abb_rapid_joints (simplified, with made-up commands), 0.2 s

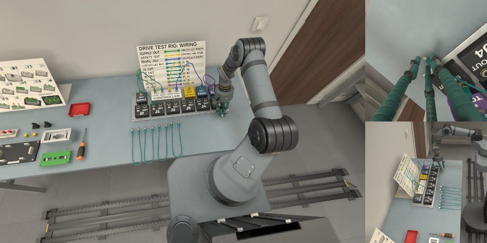R joints 52 -51 72 88 -20 39 4, 490 -161 34, -22 -9 -97, 9 99 -11, 31. Torso joints 894. Base. Head -8 62. Camera 3 159 909, 46 -7 -88, -14 -99 0
MoveAbsJ [52.5,-51.2,72.0,87.6,-20.0,38.5,3.7], v10, fine, tool0;
g_MoveTo 31.1;
Set_torso [893.9];
Set_base [0.0,0.0,0.0];
Set_head [-8.1,62.0];

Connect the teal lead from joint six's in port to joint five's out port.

MoveAbsJ [53.8,-52.9,71.7,86.8,-19.9,39.8,3.2], v40, fine, tool0;
g_MoveTo 0.1;
Set_torso [890.0];
Set_head [-8.2,62.0];
